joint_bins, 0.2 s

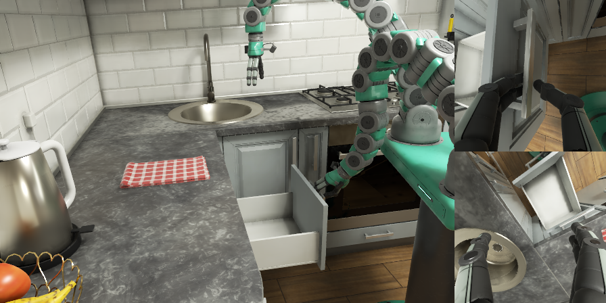R joints 11 11 4 14 -6 31 -90, 626 -384 1074, 0 0 -100, 26 97 0, 126, tips 0 -75 146, 12 74 147, -12 74 147. L joints -64 19 0 34 25 -16 49, 379 -228 618, 51 -33 -80, -86 -21 -46, 8, tips 0 14 145, 12 -12 146, -12 -11 146. Camera 598 1085 1324, 11 -93 -36, -99 -9 -6

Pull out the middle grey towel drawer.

128 128 128 128 128 128 128 255 128 128 128 128 128 128 128 128 128 122 128 133 129 130 127 122 9 128 128 128 128 128 128 128 128 128
